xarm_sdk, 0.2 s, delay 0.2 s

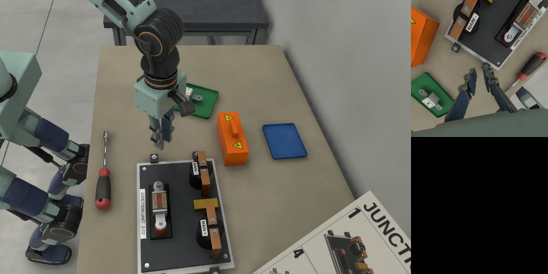R 506 -149 88, 0 0 -100, -55 -84 0, 18. Camera 555 -620 674, 7 63 -77, 100 0 9
arm.set_servo_cartesian([506.2, -149.3, 87.6, -179.7, -0.1, -33.3])
arm.set_gripper_position(114)

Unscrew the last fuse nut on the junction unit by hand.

arm.set_servo_cartesian([505.6, -184.9, 89.6, -179.7, -0.1, -50.8])
